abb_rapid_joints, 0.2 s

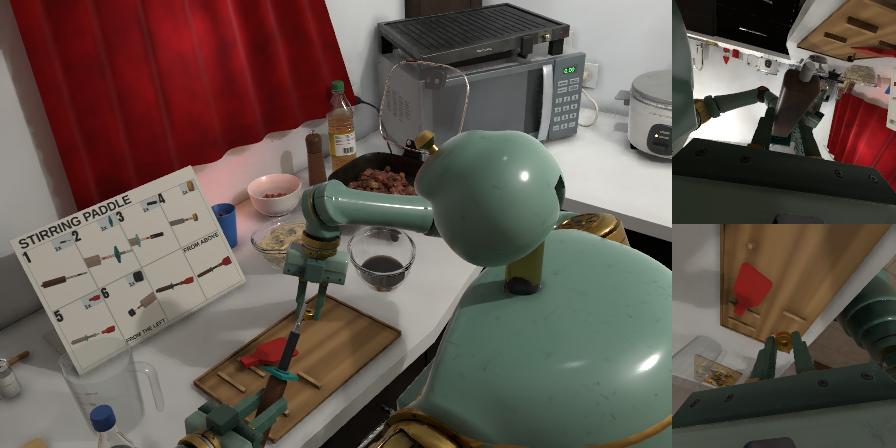R joints 70 34 -58 97 115 -112 -32, 506 -129 1046, 7 31 -95, -83 -51 -23, 22. L joints 21 42 -23 113 -81 70 -87, 391 94 1071, 1 -99 -12, 100 0 1, 26. Torso joints 380. Base. Camera -174 564 1801, 56 -65 -51, -79 -61 -8
T_ROB_R: MoveAbsJ [70.2,34.4,-57.6,96.8,115.1,-112.1,-31.8], vmax, fine, tool0;
T_ROB_R: g_MoveTo 22.2;
T_ROB_L: MoveAbsJ [20.9,41.6,-23.4,113.1,-81.3,70.4,-86.7], vmax, fine, tool0;
T_ROB_L: g_MoveTo 26.3;
Set_torso [379.8];
Set_base [0.0,0.0,0.0];

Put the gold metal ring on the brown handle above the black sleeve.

T_ROB_R: MoveAbsJ [69.9,35.9,-53.7,103.1,119.1,-110.6,-34.3], vmax, fine, tool0;
T_ROB_R: g_MoveTo 0.0;
T_ROB_L: MoveAbsJ [20.9,41.6,-23.4,113.2,-81.3,70.4,-86.7], vmax, fine, tool0;
T_ROB_L: g_MoveTo 0.2;
Set_base [0.0,0.1,0.0];
